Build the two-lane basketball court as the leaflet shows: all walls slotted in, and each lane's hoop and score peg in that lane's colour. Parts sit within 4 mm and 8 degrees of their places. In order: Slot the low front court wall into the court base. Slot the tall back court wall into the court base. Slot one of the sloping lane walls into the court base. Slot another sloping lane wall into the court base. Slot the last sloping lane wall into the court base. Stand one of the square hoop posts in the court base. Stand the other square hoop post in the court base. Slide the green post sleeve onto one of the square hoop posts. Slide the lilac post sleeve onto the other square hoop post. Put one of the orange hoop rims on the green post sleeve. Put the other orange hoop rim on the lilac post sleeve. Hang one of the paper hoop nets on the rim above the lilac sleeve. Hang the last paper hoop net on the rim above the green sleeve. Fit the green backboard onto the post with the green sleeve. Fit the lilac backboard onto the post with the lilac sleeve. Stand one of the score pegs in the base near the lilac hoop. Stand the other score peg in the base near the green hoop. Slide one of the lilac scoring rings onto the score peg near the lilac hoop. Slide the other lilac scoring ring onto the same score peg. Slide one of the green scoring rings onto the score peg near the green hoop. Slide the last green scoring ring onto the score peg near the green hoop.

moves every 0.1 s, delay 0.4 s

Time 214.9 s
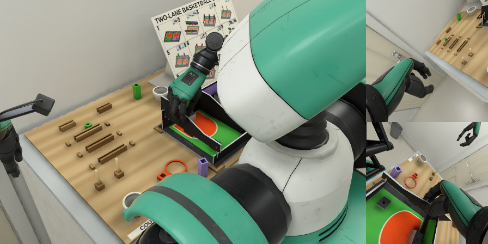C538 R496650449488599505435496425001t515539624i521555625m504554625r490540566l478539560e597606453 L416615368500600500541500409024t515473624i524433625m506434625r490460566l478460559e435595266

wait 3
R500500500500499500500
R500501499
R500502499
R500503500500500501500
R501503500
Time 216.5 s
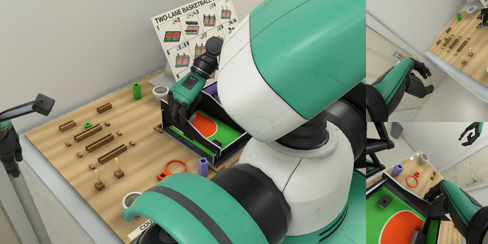C538 R496653449487599505435495424001t515539624i521555625m504554625r490540566l478539560e597607452 L416615368500600500541500409024t515473624i524433625m506434625r490460566l478460559e435595266

R500503500
R500502500
hold
hold
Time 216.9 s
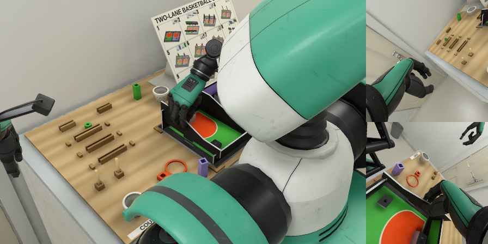C538 R496654449487599505435495424001t515539624i521555625m504554625r490540566l478539560e597608452 L416615368500600500541500409024t515473624i524433625m506434625r490460566l478460559e435595266

hold
hold
hold
R500500500
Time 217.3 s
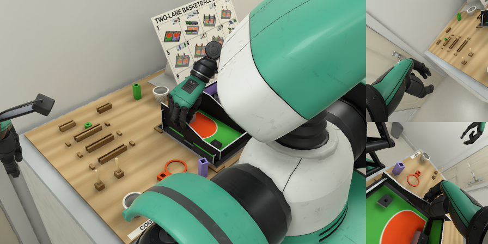C538 R496655449487599505435495424001t515539624i521555625m504554625r490540566l478539560e597608452 L416615368500600500541500409024t515473624i524433625m506434625r490460566l478460559e435595266

R500501499
hold
R501501500
R501502500
hold
R500502500
R500502500
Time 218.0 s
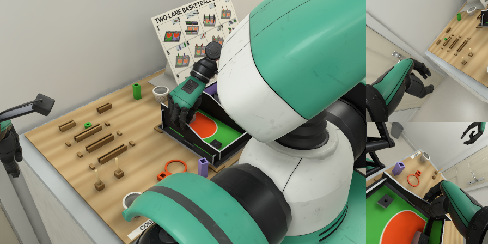C538 R497656449487599505435495424001t515539624i521555625m504554625r490540566l478539560e597608452 L416615368500600500541500409024t515473624i524433625m506434625r490460566l478460559e435595266

R500502500
hold
R500502500
hold
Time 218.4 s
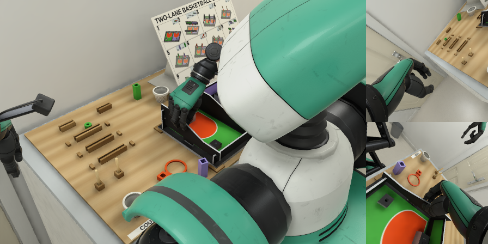C538 R497657449487599505435495424001t515539624i521555625m504554625r490540566l478539560e597608452 L416615368500600500541500409024t515473624i524433625m506434625r490460566l478460559e435595266

R500502499
R500502500
R501503500
R501502500
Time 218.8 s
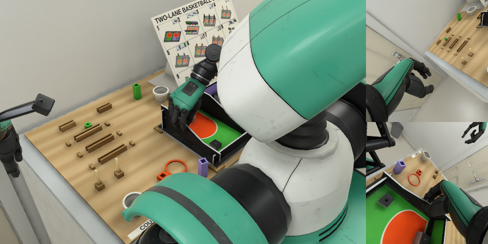C538 R496657449487599505435495424001t515539624i521555625m504554625r490540566l478539560e597608452 L416615368500600500541500409024t515473624i524433625m506434625r490460566l478460559e435595266

R500502500
R500502500
R500502500
R500502500
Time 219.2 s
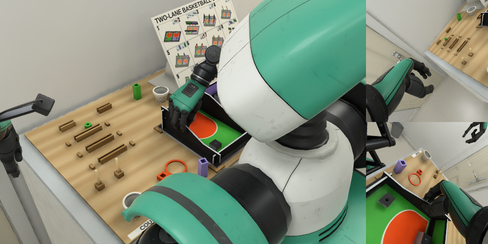C538 R497658449487599505435495424001t515539624i521555625m504554625r490540566l478539560e598609452 L416615368500600500541500409024t515473624i524433625m506434625r490460566l478460559e435595266

R500502500
hold
hold
hold
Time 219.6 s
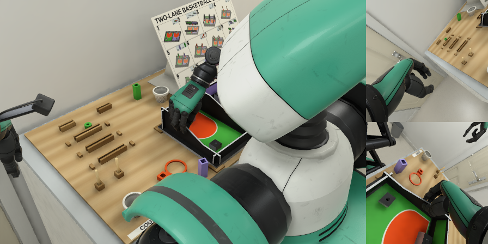C538 R497659449487599505435495424001t515539624i521555625m504554625r490540566l478539560e597609452 L416615368500600500541500409024t515473624i524433625m506434625r490460566l478460559e435595266

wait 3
Rt499500500i500499500m500501500
Rt501500500i500499500m500499500
Rt500499500i500501500m500501500
Rt500499500i500502500m500501500
R500500500t500498500i500503500m500503500
Rt500497500i499503500m499503500
Rt500491500i500509500m500509500
Ri502509500m502510500
Rt500493500i503507500
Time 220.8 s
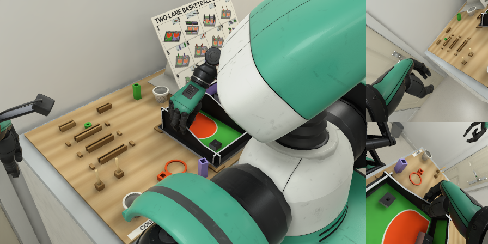C538 R497660449487599505435495424004t515537624i521557626m503555625r490540566l478539560e597609452 L416615368500600500541500409024t515473624i524433625m506434625r490460566l478460559e435595266

hold
R500499500m501502500
R500494500i501500500
R500488500
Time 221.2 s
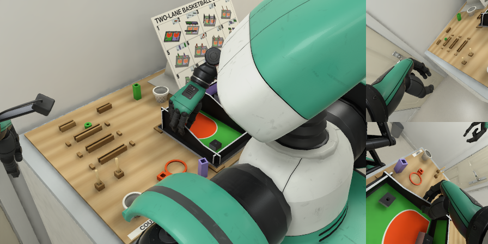C538 R497660449487599505435495424021t515529624i521566625m504565625r490540566l478539560e597609452 L416615368500600500541500409024t515473624i524433625m506434625r490460566l478460559e435595266

R501481500
R501477500
R500475500e500490502
R500476502500501500500
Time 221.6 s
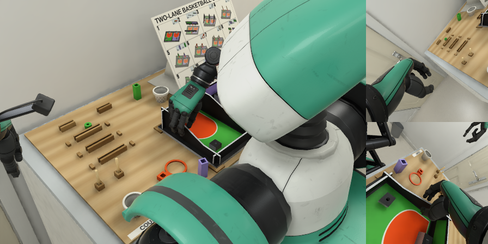C538 R496657449487599505435495424026t515527624i524567626m506568625r490540566l478539560e597609452 L416615368500600500541500409024t515473624i524433625m506434625r490460566l478460559e435595266

R502478506499505499500
R504480510499509499500
R505484515499512500500
R505488517499514500500
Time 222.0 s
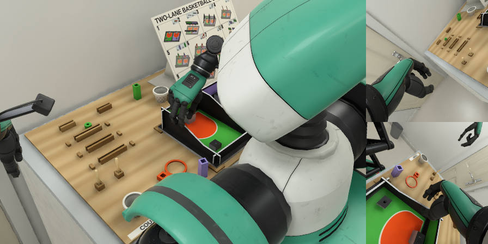C538 R497648449487599505435495424026t515526624i524567626m506568625r490540566l478539560e598605453 L416615368500600500541500409024t515473624i524433625m506434625r490460566l478460559e435595266

R506491518499515499500
R506492519499515499500
R505493519499516500500
R506492519499516500500
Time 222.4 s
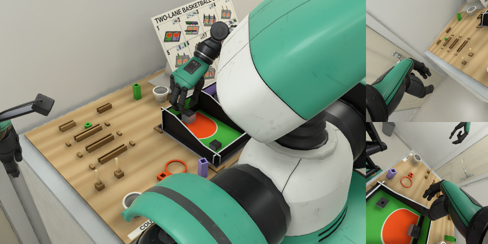C538 R498641454488599505425495434026t515526624i524567626m506568625r490540566l478539560e601603452 L416615368500600500541500409024t515473624i524433625m506434625r490460566l478460559e435595266

R506492519499516500500
R506492520499515499500
R506492520499515499500
R506492519499516500500
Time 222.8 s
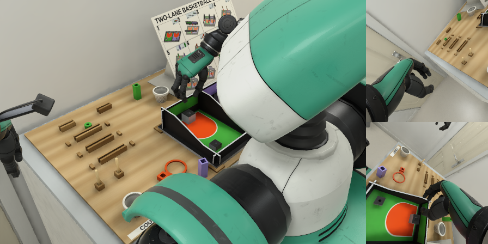C538 R501637462490599506412494453026t515526624i524567626m506568625r490540566l478539560e605601450 L416615368500600500541500409024t515473624i524433625m506434625r490460566l478460559e435595266

R506492519499516500500
R506492518499516499500
R505492519499516499500
R505492520499515500500
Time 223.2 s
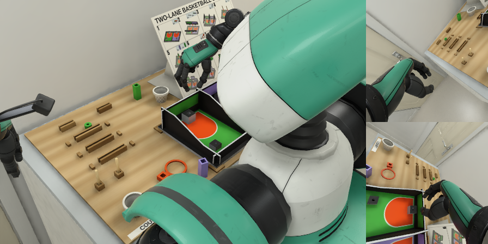C538 R503634471493600506403494475026t515526624i524567626m506568625r490540566l478539560e608599449 L416615368500600500541500409024t515473624i524433625m506434625r490460566l478460559e435595266

R506492520499515500500
R506492519499516499500
R506492519499516499500
R506492519499515499500
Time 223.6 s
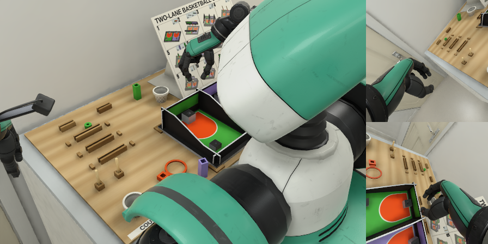C538 R506630480495600505400495501026t515526624i524567626m506568625r490540566l478539560e609598449 L416615368500600500541500409024t515473624i524433625m506434625r490460566l478460559e435595266

R506492519499515500500
R506492519499516500500
R506492519499516499500
R505492519499516499500e496495502
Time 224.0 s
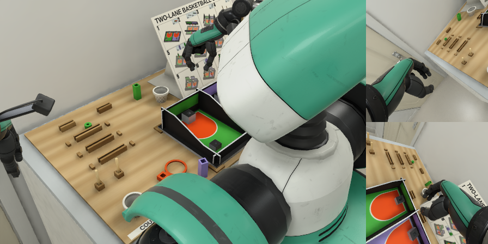C538 R508627487497600504403496522026t515526624i524567626m506568625r490540566l478539560e609598449 L416615368500600500541500409024t515473624i524433625m506434625r490460566l478460559e435595266

R506492520499516499500
R506492520499515499500
R506492519499515499500
R506492518500515499500
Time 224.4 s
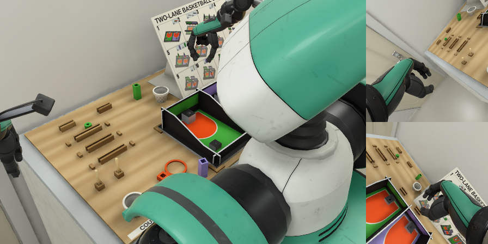C538 R511624496498600503410497544026t515526624i524567626m506568625r490540566l478539560e607597450 L416615368500600500541500409024t515473624i524433625m506434625r490460566l478460559e435595266

R505494515500512500500
R503495510500509500500
R502497505
hold
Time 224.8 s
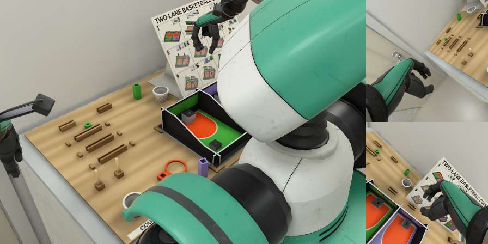C538 R513621504500600501423499564026t515526624i524567626m506568625r490540566l478539560e604596451 L416615368500600500541500409024t515473624i524433625m506434625r490460566l478460559e435595266

R500500500
hold
hold
hold
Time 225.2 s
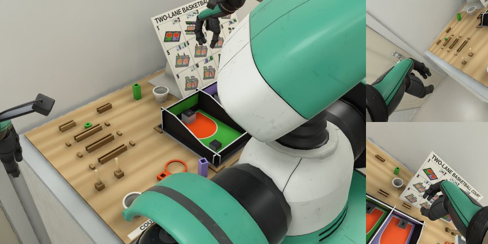C538 R514619508500600501430500572026t515526624i524567626m506568625r490540566l478539560e603595451 L416615368500600500541500409024t515473624i524433625m506434625r490460566l478460559e435595266

Rt501499501i500502501m501499500
Rt500491502i499512502m500492496
Rt500477502i497525502m499479478
Rt500470500i494529499m499478461
Rt501471497i495526496m500487459
Ri494514496m501497473
Rt500491498
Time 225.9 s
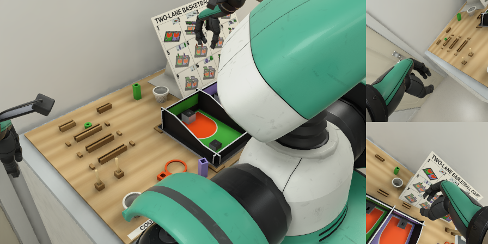C538 R514619508500600501430500572042t515511627i522586628m505551611r490540566l478539560e603595451 L416615368500600500541500409024t515473624i524433625m506434625r490460566l478460559e435595266

Ri498502499m501500496
hold
B500498500
B500493500
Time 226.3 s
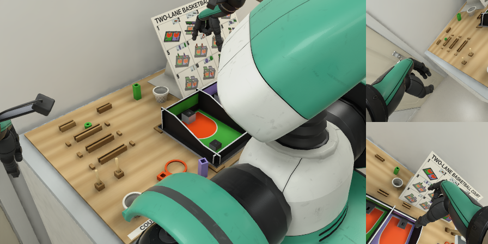C538 R514619508500600501430500572071t515488623i515605624m506544576r490540566l478539560e603595451 L416615368500600500541500409024t515473624i524433625m506434625r490460566l478460559e435595266

B500484500
B500475500
B500467500
B500460500
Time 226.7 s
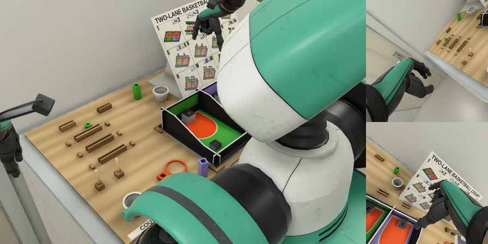C538 R515619508500600501430500572072t515488623i515606624m507544575r490540566l478539560e604595452 L416616368500600501541500409024t515473624i524433625m506434625r490460566l478460559e436595267

B499453500
B499448500
B500445500
B500442500
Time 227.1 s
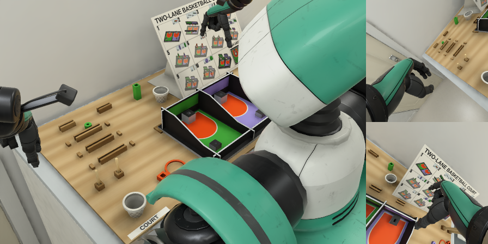C538 R527619520500600501430500572072t515488623i515606624m507544575r490540566l478539560e614595462 L428616380500600500541500409024t515473624i524433625m506434625r490460566l478460559e446595276

B499440500
B499441499
B500443499
B500446500
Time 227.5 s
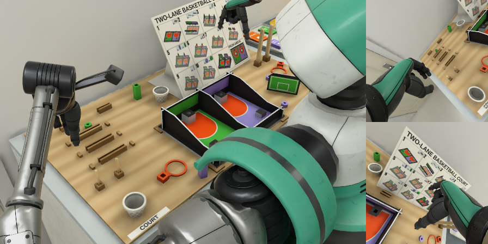C538 R542619534500600501430499572072t515488623i515606624m507544575r490540566l478539560e630595478 L443615394500600500541500409024t515473624i524433625m506434625r490460566l478460559e462595292

B500450500
B500455500
B500461500
B499469500
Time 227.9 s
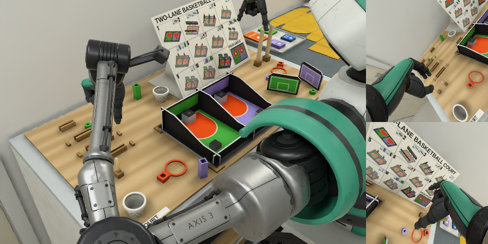C538 R562619554500600501430500572072t515488623i515606624m507544575r490540566l478539560e648595495 L463615414500600500541500409024t515473624i524433625m506434625r490460566l478460559e480595309

B499477500
B500486500
hold
hold
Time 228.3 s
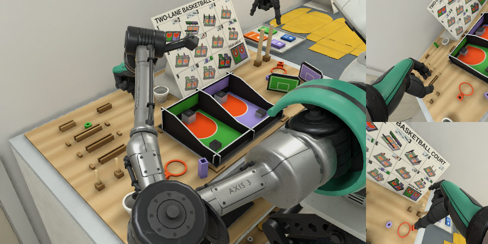C538 R573620564500600501430500572072t515488623i515606624m507544575r490540566l478539560e661595506 L474615424500600500541500409024t515473624i524433625m506434625r490460566l478460559e492595321

hold
hold
hold
hold
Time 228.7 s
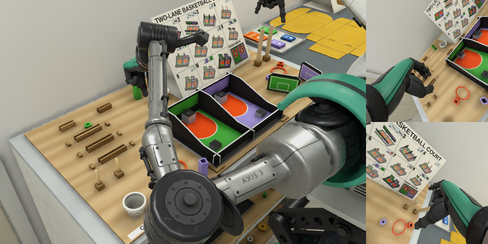C538 R574619566500600501430500572072t515488623i515606624m507544575r490540566l478539560e663595509 L475616426500600500541500409024t515473624i524433625m506434625r490460566l478460559e495595324

hold
hold
hold
hold
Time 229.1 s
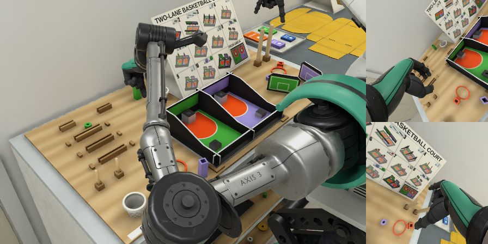C538 R575619566500600501430500572072t515488623i515606624m507544575r490540566l478539560e663595509 L476615426500600500541500409024t515473624i524433625m506434625r490460566l478460559e495595324

hold
hold
hold
hold
hold
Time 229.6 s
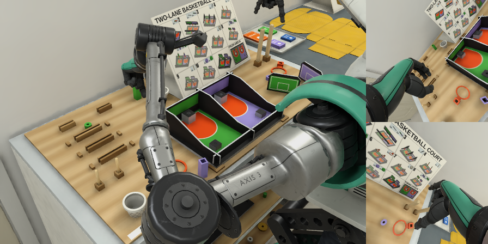C538 R574619566500600501430500572072t515488623i515606624m507544575r490540566l478539560e663595509 L475615426500600500541500409024t515473624i524433625m506434625r490460566l478460559e495595324

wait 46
R498503501t500508502i500491502
R497508502t500514502i500486502
R495513504t500516501i500484501
R493515505t500512500i500488500
R493515505t500510500i500489500
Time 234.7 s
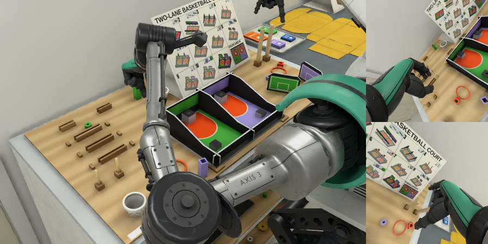C538 R574620566500600501430500572066t515491624i515601625m507544575r490540566l478539560e663595509 L476615426500600500541500409024t515473624i524433625m506434625r490460566l478460559e495595324

R495515504t500511500i500488500
R497513502t500512500i500488500
R498512500500500500500t500510500i500495500
R500511500t500507500i500495500
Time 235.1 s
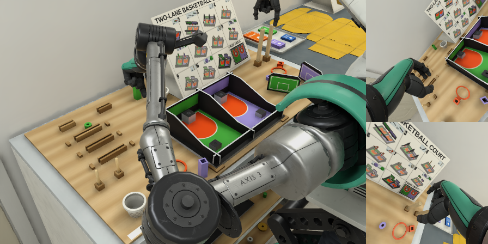C538 R571627568500600501430500572041t515508625i515583626m507544575r490540566l478539560e661597510 L475615426500600500541500409024t515473624i524433625m506434625r490460566l478460559e495595324

R500510500t500504499i500492499m500500499l501500499
R500510501t500499500i500498500l501500500
R500510500t500503499i500496499
R500508500t500501500i500502500r500500501
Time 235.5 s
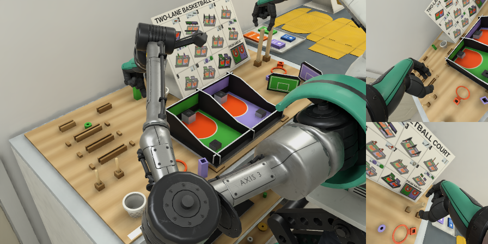C538 R571632568500600501430500572024t515520625i515574625m507544575r490540566l478539560e661598510 L476615426500600500541500409024t515473624i524433625m506434625r490460566l478460559e495595324

R500505500m500500501
R500503500
hold
hold
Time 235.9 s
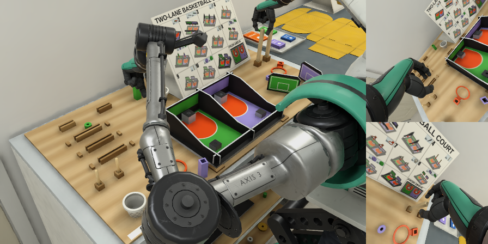C538 R571635568500600501430500572020t515522624i516570625m507544574r490540566l479539560e661599509 L475615426500600500541500409024t515473624i524433625m506434625r490460566l478460559e495595324

hold
R502499499
R503499499
hold
hold
